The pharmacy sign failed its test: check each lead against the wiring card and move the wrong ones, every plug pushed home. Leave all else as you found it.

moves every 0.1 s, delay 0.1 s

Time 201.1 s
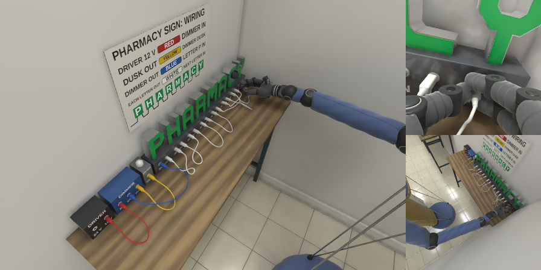C546 R557684524422524558556484581000t500489676i515499673m485513678e702659396

R498497501501500500500t500524487
hold
Rt500520490i500492496m500478490
R499497500t500508497i500497499m500491497
R500496499t500499500i500501500m500501500
R501497499t500498500i500502500m500502500
Rt500497500i500503500m500503500
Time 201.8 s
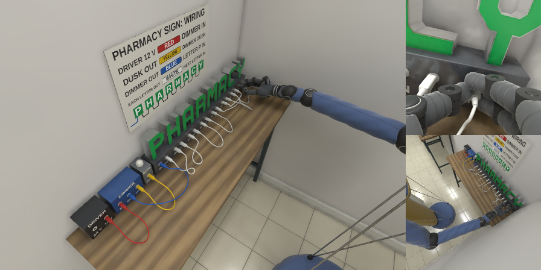C546 R557684524422524558556483581000t500487677i515500674m485515678e703659396

R500497498t500496500i500504500m500503500
Rt500495500i500512503m500504500
Ri500513503m500504499
R501497499i500512503
R504495497i500507502m500499500
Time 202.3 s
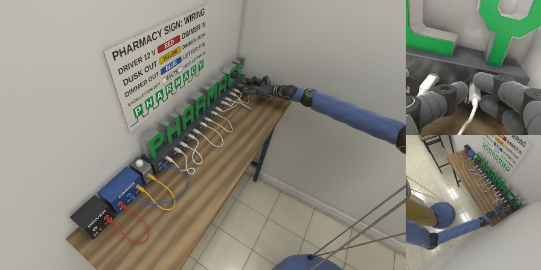C546 R557684524422524559556483581012t500482676i515512676m485520678e703659396

R507493495i500504501m500497500
R508490494i500502501
R508486493m500498500e512496501
R509483491
R510482488
